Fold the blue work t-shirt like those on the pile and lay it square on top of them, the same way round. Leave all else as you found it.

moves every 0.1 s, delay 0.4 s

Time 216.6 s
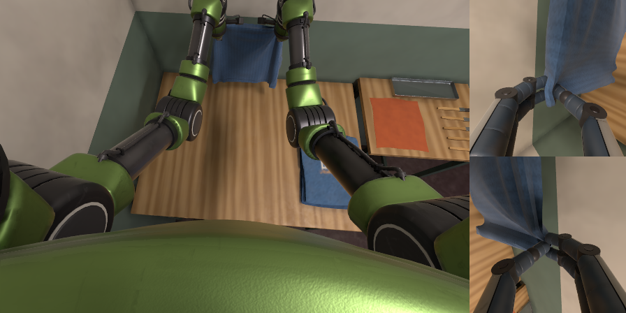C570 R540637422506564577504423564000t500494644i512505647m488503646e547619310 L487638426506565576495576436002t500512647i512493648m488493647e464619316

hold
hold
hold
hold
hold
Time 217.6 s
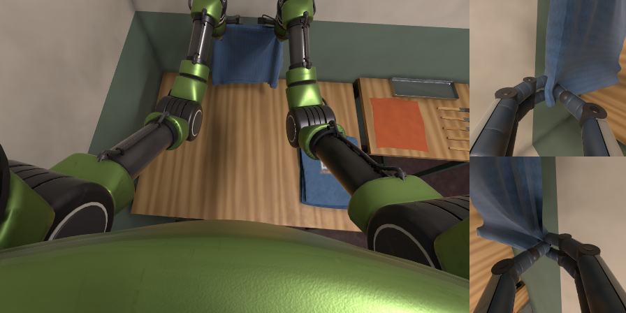C570 R541637422506564577504423564000t500494644i512505647m488503646e547619310 L487638426506565576495576436002t500512647i512493648m488493647e464619316

hold
hold
hold
hold
hold
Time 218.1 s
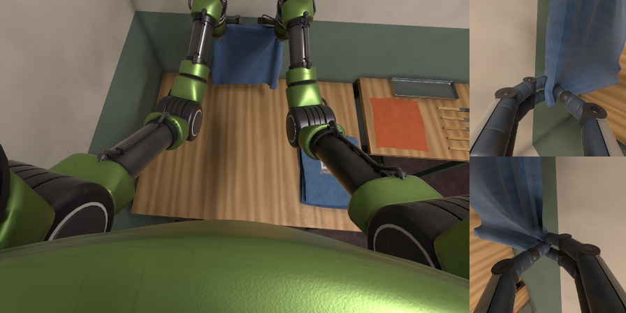C570 R541637422506564577504423564000t500494644i512505647m488503646e547619310 L487638426506565576495576436002t500512647i512493648m488493647e464619316

hold
hold
hold
hold
hold
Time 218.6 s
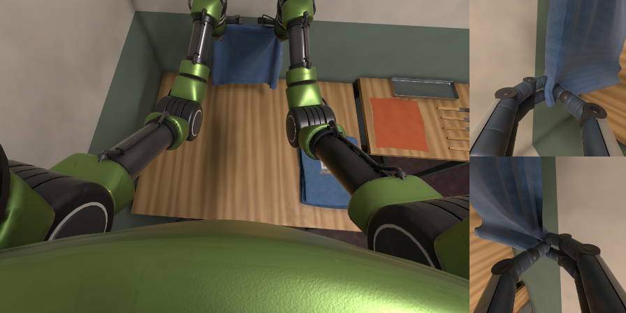C570 R541637422506564577504423564000t500494644i512505647m488503646e547619310 L487638426506565576495576436002t500512647i512493648m488493647e464619316

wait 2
R500499499 L500499499
R500501503 L500501503
R501503507 L501503508
R502505510 L501505511
R502506512 L501506512
R502506512 L501507512
R502507511500501500500 L501508511
R502507511 L502509511501501500500
R501508510 L502509510
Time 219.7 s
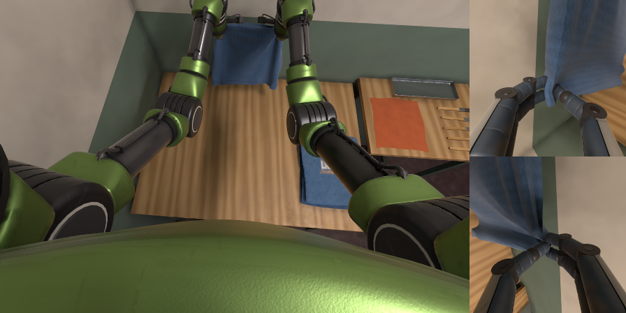C570 R541639426506564576504423564000t500494644i512505647m488503646e548617312 L488640430506565576495576436002t500512647i512493648m488493647e464617318

R501510508 L502510509
R501511506 L501511507
R501513504 L501512504500501500500
R500514501500501500500 L500513501
R500514498 L500514499
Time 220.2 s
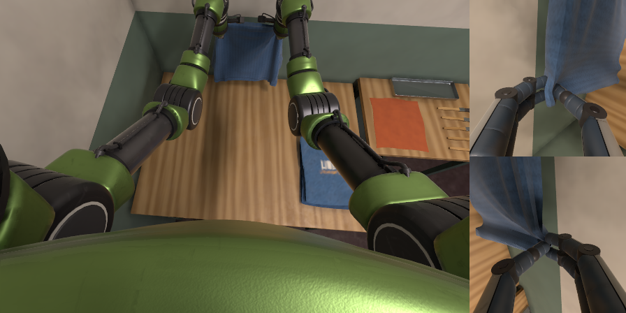C570 R542643431506564576505423564000t500494644i512505647m488503646e548612315 L489645435506564576495577436002t500512647i512493648m488493647e465613321

R500515496 L499515496
R500516494 L499517494
R500517492 L500517493
R500518490 L500518491
R500519489 L500519490
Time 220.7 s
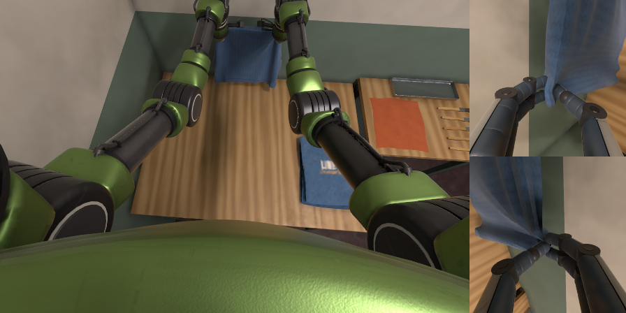C570 R542650432507564576506424564000t500494644i512505647m488503646e548612315 L489652437507564576494577436002t500512647i512493648m488493647e465612321

R499520489 L499520488
R499520489 L499519488
R499520486 L498519485499501500500
R499520482499501501500 L498519482
R498521477 L498521478499500500500
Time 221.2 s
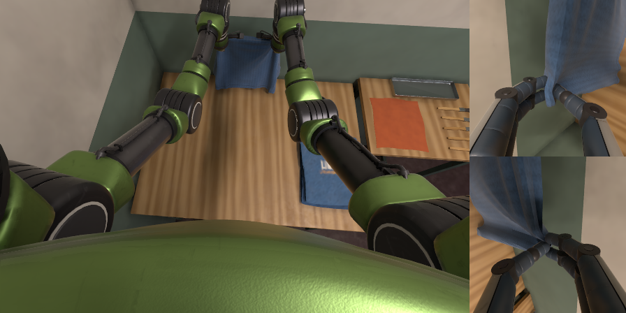C570 R542659429507564576506424564000t500494644i512505647m488503646e548617311 L489661434507564576494577436002t500512647i512493648m488493647e464617318

R497522473498500500500 L499522474499500500500
R497523470 L499523471
R498523469499500500500 L498523470498500500500
R499523469498500500500 L497523470498500501500
R499523469 L496523470497500501500
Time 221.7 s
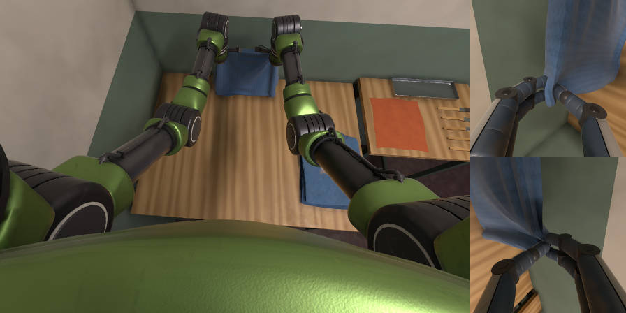C570 R541669421507566575506425565000t500494644i512505647m488503646e548625304 L488671426507565575494576435002t500512647i512493648m488493647e463625311

R499525468497500500500 L496525468
R499527466497500501500 L497526467497500500500
R498528465497500501500 L497527464497500500500
R498528464497500500500 L497527463497500500500
R498527464497500500500 L497528463497500500500
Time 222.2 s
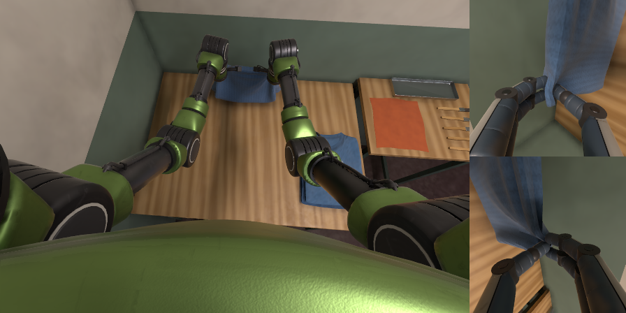C570 R540681407507568573506427568000t500494644i512505647m488503646e549635292 L487682413507568573493573432002t500512647i512494648m488493647e461634300

R497527465496500500500 L498527464496500500500
R497526466496500501500 L498527465496500501500
R497526466495500501500 L498526465496500501500
R498526466495500500500 L497527466495500501500
R497526466495500500500 L497526466495500500500
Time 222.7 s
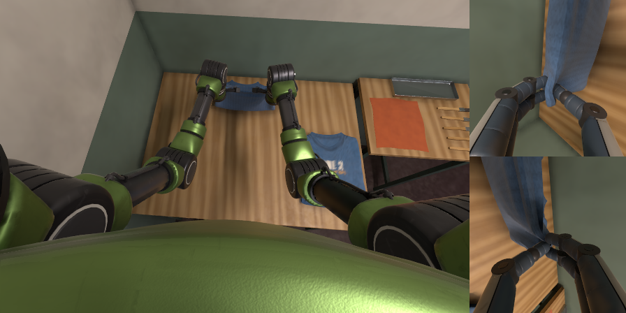C570 R540694392507572569507430571000t500494644i512505647m488503646e550642280 L486695397507572569493570429002t500512647i512494648m488493647e458642287

R497526467496500500500 L497526467495500500500
R497526467496500501500 L498525468495500500500
R497525468495500501500 L499524470495500501500
R497524470494500501500 L499523472495500501500
R498523472494500501500 L498522473494500501500
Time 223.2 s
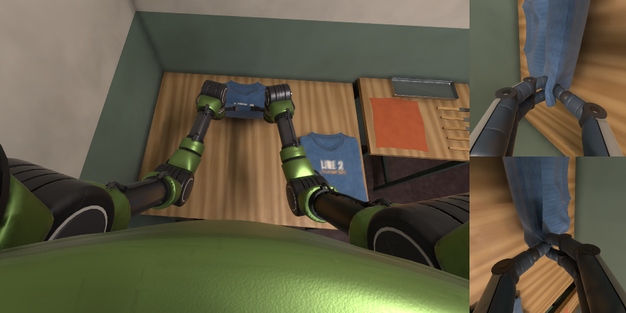C570 R538706377506577564507436576000t500494644i512505647m488502646e551647269 L484708381506577564493564424002t500512647i512494648m488493647e455646277

R498522474494500501500 L498521474493500500500
R498522475494500500500 L498520475493500500500
R498521478493500500500 L498520476494500500500
R499520479493500501500 L498518479494501501500
R499517481494500501500 L499516481494501501500
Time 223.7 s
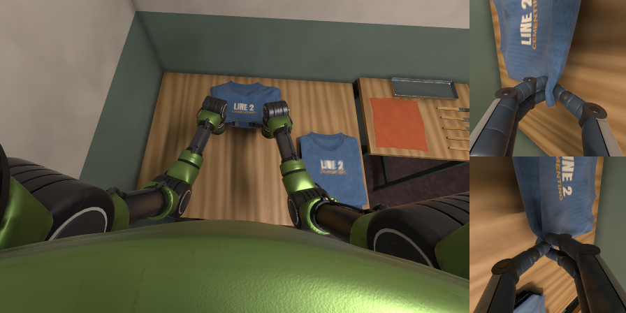C570 R537718364505582557508443581000t500494644i512505647m488502646e552649262 L484718369505582557492557418002t500512647i512494647m488493647e454648271

R499515483494500501500 L499515483494500501500
R499513485495500501500 L499514484494500500500
R499511487495500501500 L499512486494500500500
R499510487495500500500 L498510487495500500500
R499509489495500500500 L499508489495500501500
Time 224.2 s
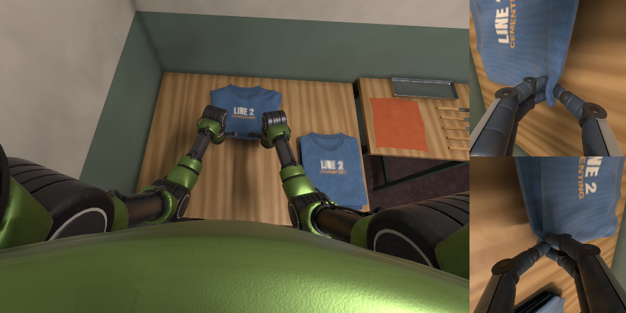C570 R536727355505587549509451587000t500495644i512505647m488502646e552649260 L483727359505587549491549413002t500512647i512494647m488493647e453649268

R499508489495500500500 L499508490495500501500
R499507491495500501500 L499507492495500500500
R499507492495500501500 L499507493496500500500
R499506493496500501500 L499506494496500500500
R499505494496500500500 L499505494496500501500
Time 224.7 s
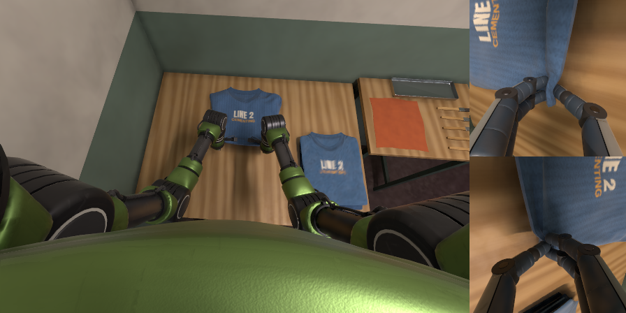C570 R536732349504591542509458590000t500495644i512505647m488502646e552649260 L483732354504591542491542410002t500512647i512494647m488493647e453649269

R499505494497500500500 L499504495496500501500
R500504496497500500500 L500503496497500500500
R500502497 L500502497498500500500
R500501498
hold
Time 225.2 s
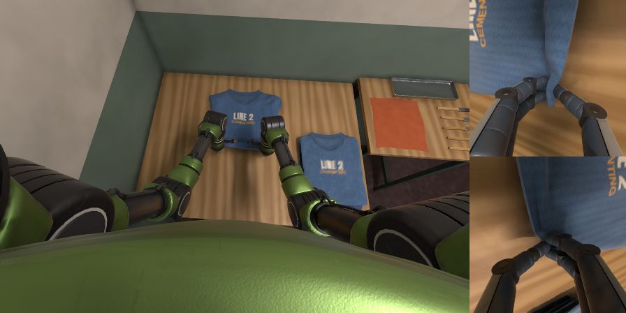C570 R535735346504593536509464593000t500495644i512505647m488502646e551649262 L482735351503593536491536407002t500513647i512494647m488493647e454648271

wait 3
Rt500523486i500480489m500482490 Lt500469482m500521489
Rt500512492i500490494m500493494 Lt500480489i500512493m500511494
Rt500487501i500514500m500517501 Lt500505497i500488499m500487500
Rt500471502i500532500m500533501 Lt500524499i500472500m500471501
Rt500464502 Lt500530499i500473501
Ri500526500m500525500 Lt500525500i500473500m500474500
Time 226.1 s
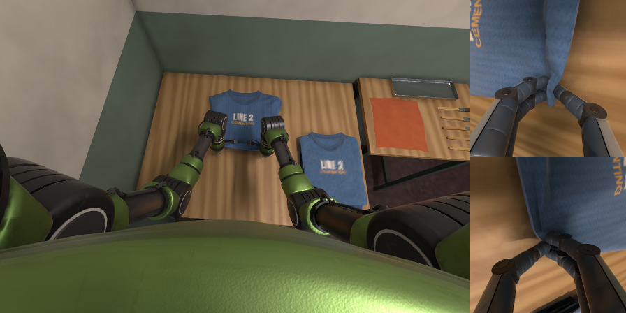C570 R535735346504594534509465593000t500495644i512506647m488502646e551649263 L482736351503594534491534407002t500513647i512494647m488493646e454648272

Rt500487499i500512499m500514499 Lt500511499i500485499m500487499
Lt500505500i500492499
Li500498500
Rm500501500
Lt500503500
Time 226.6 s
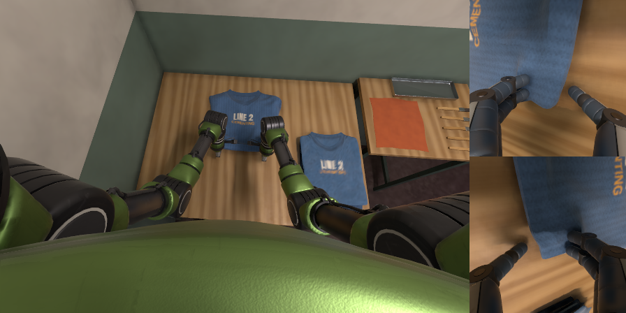C570 R535736346503594534509466593062t500460645i512539647m488537647e551649263 L482736351503594534491534406062t500540645i512462647m488461647e454648272

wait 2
Lt500503500
Rt500499501
Lt500503501
R500499499
R500498499501499500500 L500498499501500500500t500503501
R500497499 L500497499502501500500t500504500
R500495499501498499500 L500495499t500503500
R500494499502498499500t500500499 L500494499502502501500t500501500
R500493500502498499500 L499493499502502501500t500498500
R500493500502498499500 L499493499503502501500
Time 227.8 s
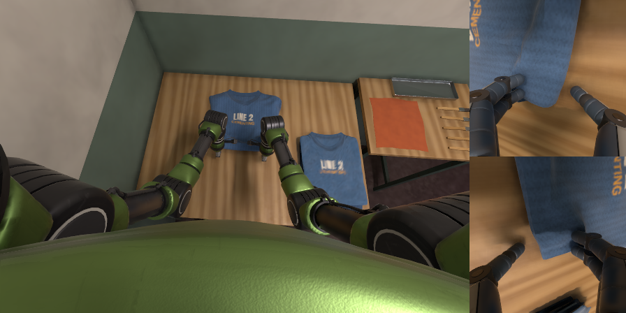C570 R536735346503594535509465593066t500458646i512541646m488540647e551649262 L482735351503594534491534407066t500542646i512460647m488460647e454648271

R500492500502498499500 L500492500t500498500
R500492500503498499500 L500491500503501501500
R501491500503498499500 L499490500503502501500
R501491501503497499500 L499490500503502501500
R501490501502497498500 L499490501503502501500
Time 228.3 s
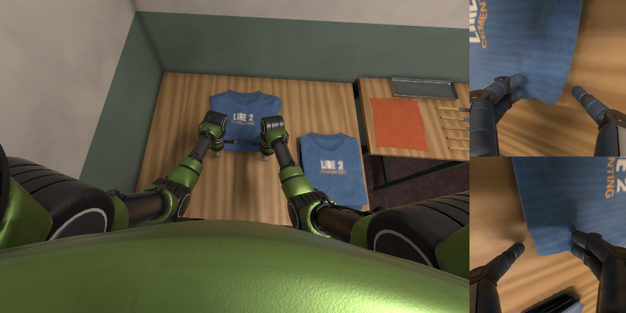C570 R536732346503593537505463593066t500458645i512541646m488541647e551649260 L482733351503593537488537408066t500543646i512460647m488460647e453649269

R502489502502497498500 L499490502503502501500
R502488502503497498500 L499489502503502501500
R502488503503497499500 L499489502503503501500
R502488502503497499500 L499488503503503501500
R502487503503497498500 L499487503503503501500
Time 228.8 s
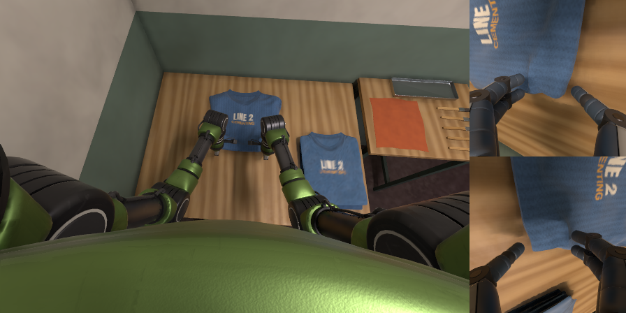C570 R536728347504591541501459591066t500458645i512541646m488541647e552650258 L482728352503591541485541410066t500542646i512460647m488459647e452650266

R502486502503496498500 L499486504503503501500
R501486503503495497500 L499486503503504502500
R501490501 L499490502
hold
hold
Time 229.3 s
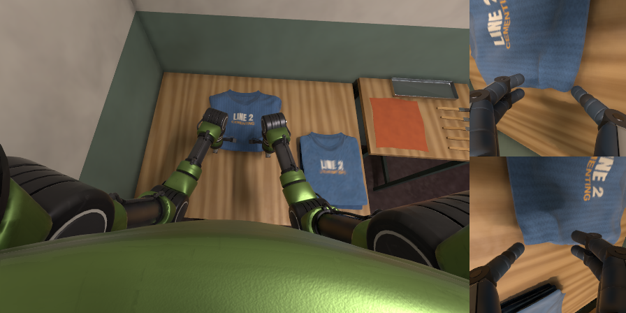C570 R537723348504589545495455589066t500458645i512541646m488541647e552650256 L481723353504589545480545413066t500542646i512460647m488459647e452650264

hold
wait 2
R500499500
R500500500
hold
R500500500
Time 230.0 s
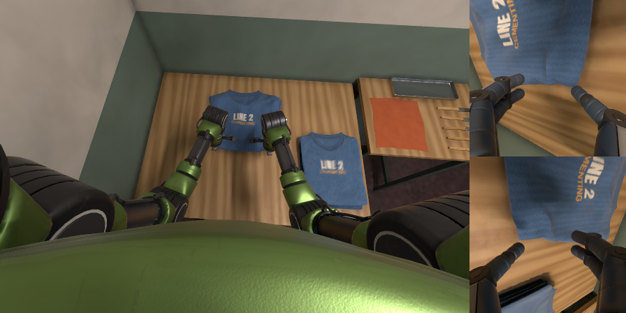C570 R537720349504588547491454588066t500458645i512541646m488541647e552650255 L481720354504588547477546414066t500542646i512460647m488459647e452650264

hold
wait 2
R501493501501495497500t500508500i500492500m500492500 L499493502502505503500t500493500i500508500m500508500
R503487504502489493500t500503500i500498500m500498500 L497487505503511507500t500488500i500511500m500512500
R504482507503486491500t500511499i500491500m500492499 L496483508504514509500t500499500i500501500m500501500
R505481509503485490500t500505500i500495500m500495500 L496481509504515509500t500492498i500506499m500506499
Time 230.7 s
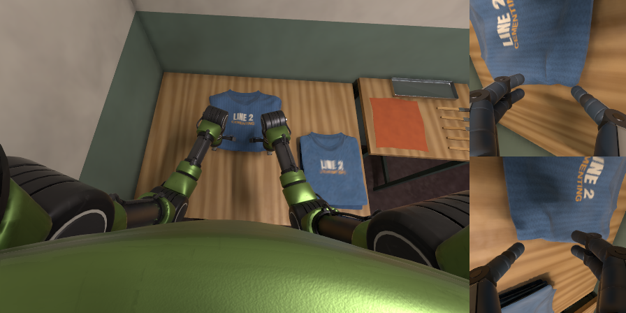C570 R537720350504588547491454588066t500458645i512541646m488541647e552650255 L481720354504588547477546414066t500542646i512460647m488459647e452650264

R506480511503485490500t500505500m500495500 L495480511504515509500t500496500i500504500m500504500
R507480513503484490500t500503500i500496500m500495500 L494478513505516510500t500491498i500507499m500507499
R508479514503484489500t500509499i500493499m500494499 L493478515505516510500t500483495i500513497m500513497
R508478515503484489500t500502500i500497500m500498500 L493478516504516510500t500496500i500503500m500503500
R508478516503484489500t500507499i500495499m500494499 L493478517504515510500t500505502i500498501m500497501
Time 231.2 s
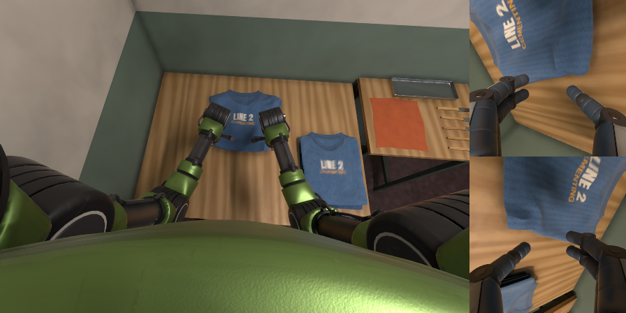C570 R539713353505586551467453582048t500467645i512532646m488532646e552650256 L479713358503586551455547424046t500532645i512469646m488469646e452650264

R509478517503484490500t500497501i500501501m500501501 L493478517505516510500t500509503m500494502
R509478516503484490500 L493479517505516510500
R509479516502484489500 L494480517504516510500i500498500
R508479516500484489500 L494480517502517511500
R508479518498483489500 L493479518500518511500
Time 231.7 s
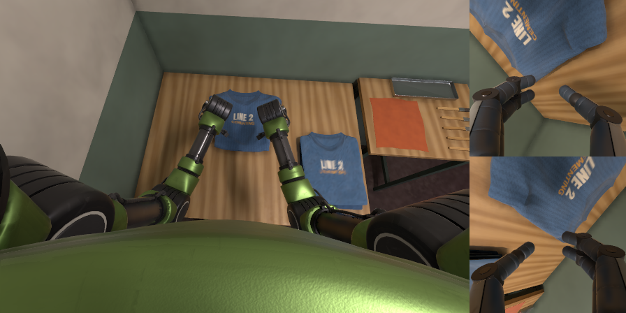C570 R543703361505583556440457568036t500474644i512527646m488526646e551650258 L476703366504583556431542442039t500528645i512473646m488472646e453650265

R508478520496482489500 L492478519498518511500
R508478521495481489500 L493479520497518512500
R508478522495481489500 L493479520497518512500
R508478522496482489500 L493479520497518512500
R508479522496482489500 L493479520497518511500
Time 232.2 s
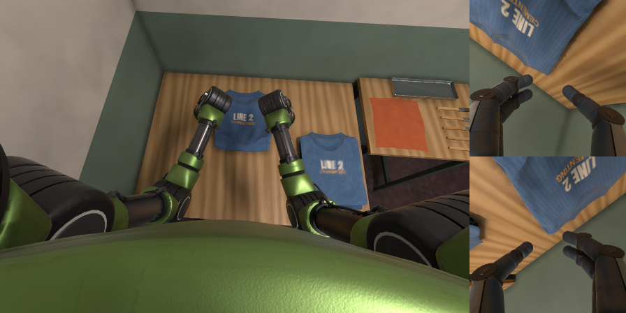C570 R547694369503583556418470549042t500470645i512529647m488529647e550649263 L473694375506583556411530465042t500530646i512471647m488471647e454649269

R508480522496482489500 L494480520497518511500
R508482522495482489500 L495481520497518511500
R507482522495483489500 L496483519497518511500
R506485521496483490500 L497484520497517511500
R506487519496483490500 L497486520497517511500
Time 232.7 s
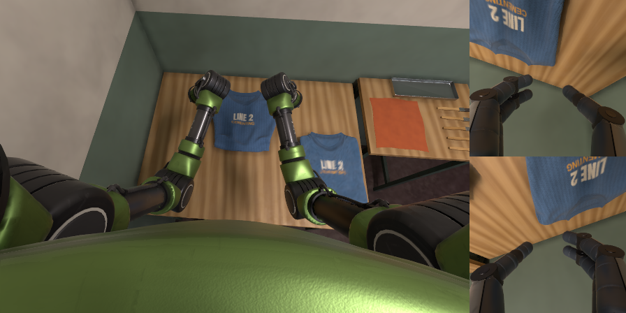C570 R551684379502587550404488524042t500470645i512529647m488529647e549646271 L470685384506587550401512491042t500530646i512471647m488471647e456646277

R506489519495483492500 L498487519497517509500
R505490518494483493500 L498489517496517508500
R504490518493483495500 L498490517494517506500
R503491517493483495500 L498491517494517506500
R504491516493484496500 L498491517494516505500
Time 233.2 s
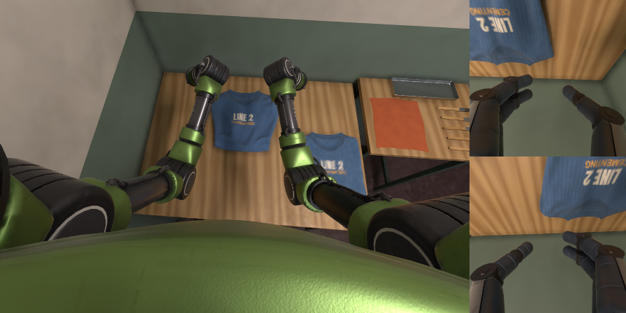C570 R554678389503590543400505497042t500470645i512529647m488529647e549642280 L469678393504590543402495519042t500530646i512471647m488471647e457643284

R504492516494484496500 L499492516494516505500
R503492516494485496500 L499492516494515505500
R503493515493485496500 L499492515494515505500
R502493515494486497500 L500493514494514504500
R502494514494486497500 L500494513494514504500
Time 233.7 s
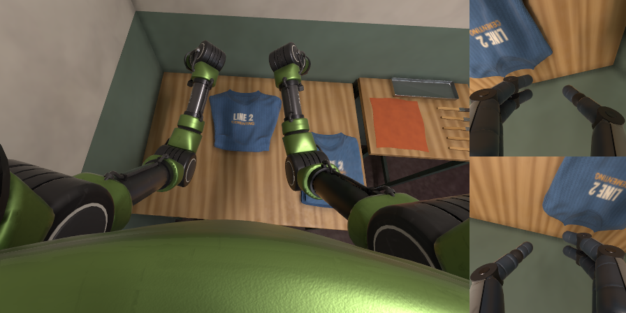C570 R555675397500594533405510470042t500470645i512529647m488529647e550638288 L468675401506594533411490545042t500530646i512471647m488471647e458639293

R502495513494487497500 L500495513495513504500
R502495512494487497500 L500495513495513504500
R503495512495488497500 L500496512495512504500
R503496511495489497500 L500496512496511504500
R503496510496489497500 L500496511496511503500
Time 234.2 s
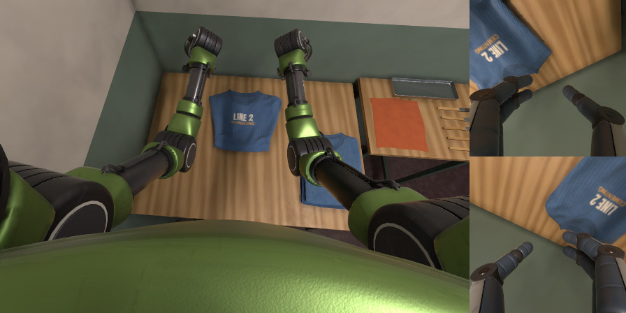C570 R556672404499597523415511448042t500470645i512529647m488529647e550632297 L468672408505597522425489565042t500530646i512471647m488471647e459634301

R501497509496490498500 L500497510496510503500
R501497508496490498500 L500497509496510503500
R500497508496492498500 L500498507497508503500
R500498504498494498500 L500499504498506501500
L500499501
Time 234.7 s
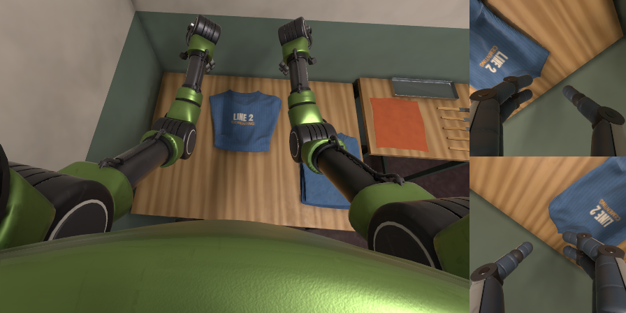C570 R558671409500599514427509433042t500470645i512529647m488529647e551626303 L468671414502599514438491578042t500530646i512471647m488471647e459628308

R500499498500499500500
R500499498
hold
hold
hold
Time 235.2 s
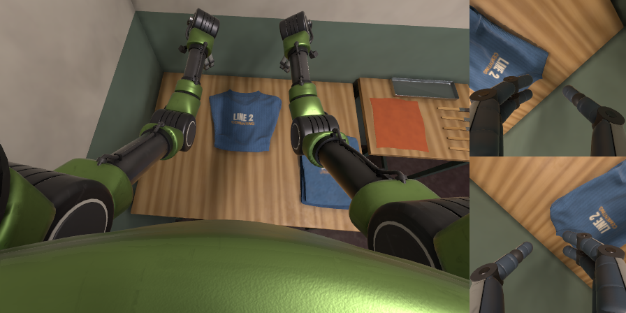C570 R558671412501599511433509427042t500470645i512529647m488529647e551624306 L468671416501599510445492583042t500530646i512471647m488471647e459626311

R500500499 L500500499
R500504499e500502503 L500504499e501503502
R500510498e500508503 L500510498e501509502
R500516498e500515503 L500516498e501516502
R500522498e500519503 L500521499e501520502
R500527499e500522503 L500527499e501522502
R500529499e500522502 L500529499e501523502
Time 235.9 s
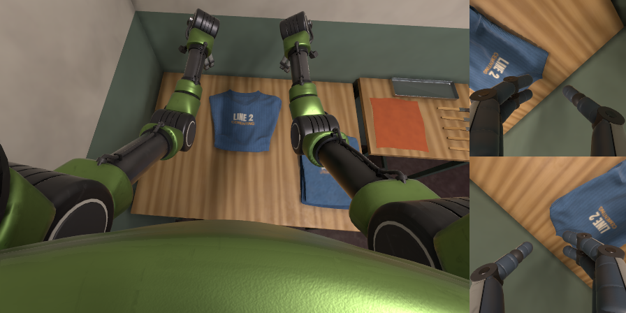C570 R558671412501599511433508427042t500470645i512529647m488529647e551624306 L468671416501599510445492583042t500530646i512471647m488471647e459626311

R500526499e500522503 L499527499e501523502
R500526498e500522502 L499526499e501523502
R500523498e500522503 L500523498e501522502
R500523498e500521503 L500523498e501522502
R500522499e500521503 L500522498e501522502
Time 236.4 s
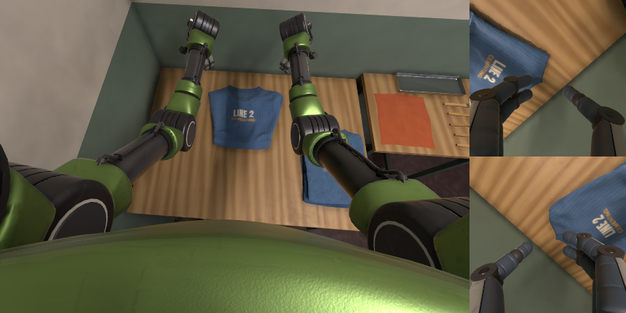C570 R558672412501599511433508427042t500470645i512529647m488529647e551625306 L468672416501599510445492583042t500530646i512471647m488471647e459627311

R500523499e500521503 L500523499e501522503
R500524499e500522503 L500524499e501522503
R500523499e500522503 L500523499e501522503
R500523499e500522503 L500523499e501523502
R500524499e500522503 L500524499e501523502
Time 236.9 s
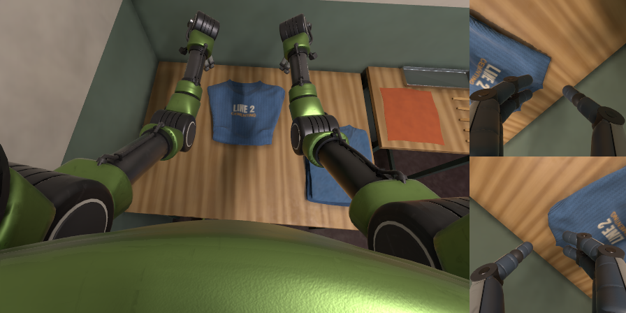C570 R558672412501599511433508427042t500470645i512529647m488529647e551625306 L468673416501599510445492583042t500530646i512471647m488471647e459627311

R500524498e500523502 L500524499e501523502
R500524498e500523502 L500524499e501523502
R500524498e500523502 L500524498e501523502
R500524499e500522503 L500524498e501523502
R500524499e500522503 L499524498e501523502
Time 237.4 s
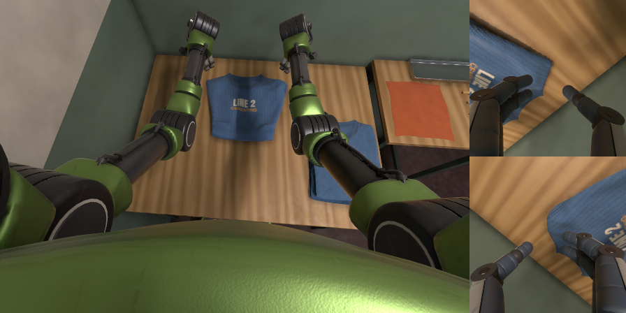C570 R558672412501599511433508427042t500470645i512529647m488529647e551625306 L468673416501599510445492583042t500530646i512471647m488471647e459627311

R500521499e500522503 L499521499e501522502
R500517499e500522503 L500517499e501522503
R500510499e500515503 L500510499e501515503
L500504499
hold
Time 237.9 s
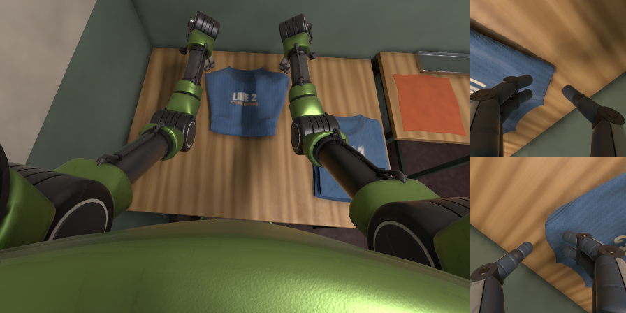C570 R558672412501599511433508427042t500470645i512529647m488529647e551625306 L468673416501599510445492583042t500530646i512471647m488471647e459627311

R500500498
hold
hold
hold
R500500499 L500501499
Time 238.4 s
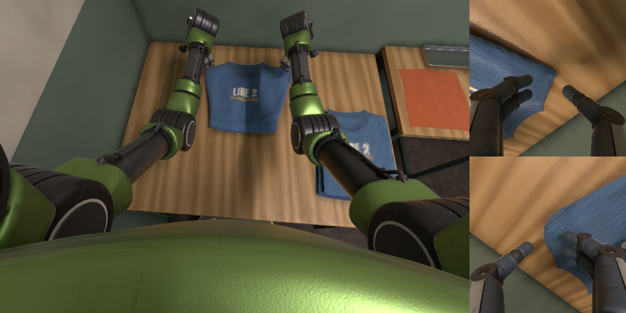C570 R558670412501599511433508427042t500470645i512529647m488529647e551623306 L468670416501599510445492583042t500530646i512471647m488471647e459626311

R500506499e500504502 L500506499e501504502
R500514498e500512502 L500514499e501513502
R500521498e500520502 L500521499e501520502
R500522499e500522502 L500522499e501522502
R500518499e500518503 L500518499e501518502
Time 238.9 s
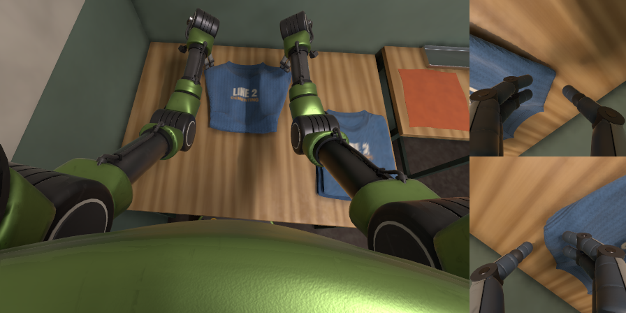C570 R558671412501599511433508427042t500470645i512529647m488529647e551623307 L468671416501599510445492583042t500530646i512471647m488471647e459626311

R500510499
hold
hold
hold
hold
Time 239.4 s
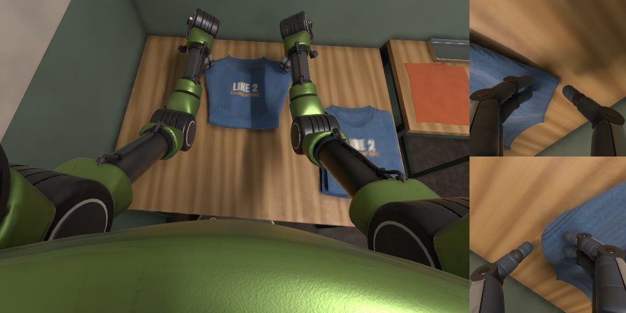C570 R558671412501599511433508427042t500470645i512529647m488529647e551623306 L468671416501599510445492583042t500530646i512471647m488471647e459626311

hold
R501501500498504501500 L499502501499497500500
R501503501496507502500 L498504503497493499500
R502506502495510503500 L497507504494490498500
R502508502494511503500 L496508505493488498500
R502508502493513504500 L496509505492487498500
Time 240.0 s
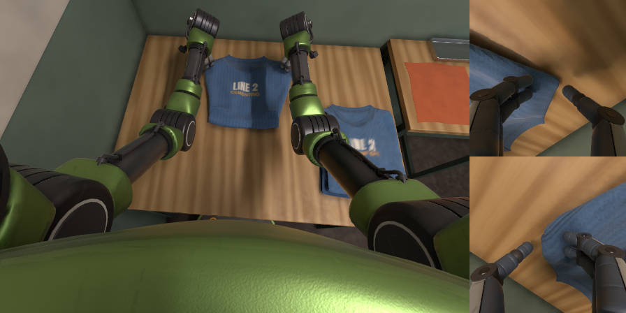C570 R558671412501599511432508427042t500470645i512529647m488529647e551623307 L468671416501599510445492583042t500530646i512471647m488471647e459625311

R502508502493513504500 L497508505493487498500
R502507501494512504500 L497507505493489497500
R502506499494509503500 L497506504495491498500
R501505499496506502500 L498505501497494499500
R500505498 L499506498
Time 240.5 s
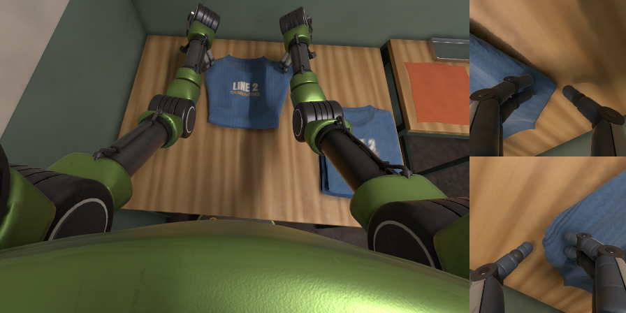C570 R559675413496600501421498439042t500470645i512529647m488529647e551612316 L467675418503600501431502573042t500530646i512471647m488471647e460614321

R500505498 L500505498
R500504497m500499500 L500504499500500500500
R500504497
Rm500498500
hold
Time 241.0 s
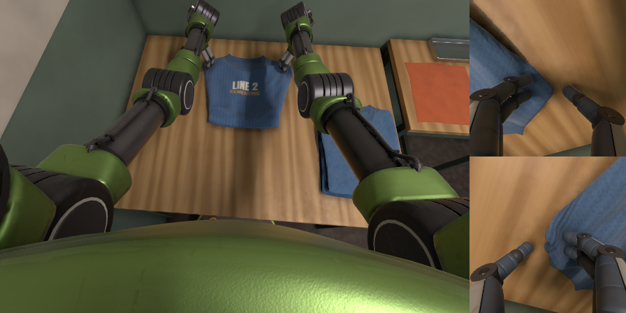C570 R559678414492600495415491448042t500470645i512529647m488530647e552602322 L466678420506600495424508565042t500530646i512471646m488471647e461605327

Ri500501500
Lt500501500m500501500
Rt500504500i500496500m500496500 L500503498500500500500t500496500i500504500m500504500
R498503497500500500500t500505500i500495500m500489500 L502503496t500495500i500510500m500511500
R497503496499500502500t500505500i500495500 L503503495499500499500i500510500
R496503494498500503500t500505500i500495500m500498501 L505502494498500498500t500495500i500505500m500504500
R496503494497500503500t500505500i500495500m500504500 L505502494498500498500t500495500i500504500m500504500
